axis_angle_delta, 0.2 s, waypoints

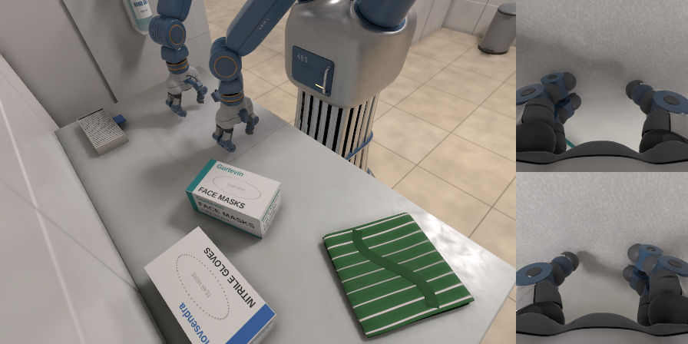R 572 -151 35, 0 0 -100, 100 7 0, 54, tips 0 -39 116, 15 38 118, -15 38 118. L 555 82 35, 0 0 -100, -100 -7 -1, 55, tips 0 40 116, 15 -38 117, -15 -38 117. Camera 855 579 537, -38 -54 -75, -76 64 -8

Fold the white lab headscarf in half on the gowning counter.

right position: 0.0 0.0 -1.5; rotation: 0.02 -0.96 -0.27 0.1; gripper: 5.4; thumb: 0.0 0.0 0.0; index: 0.0 0.0 0.0; middle: 0.0 0.0 0.0
left position: 0.0 0.1 -1.5; rotation: -0.04 0.15 -0.99 1.2; gripper: 5.5; thumb: 0.0 0.0 0.0; index: 0.0 0.0 0.0; middle: 0.0 0.0 0.0
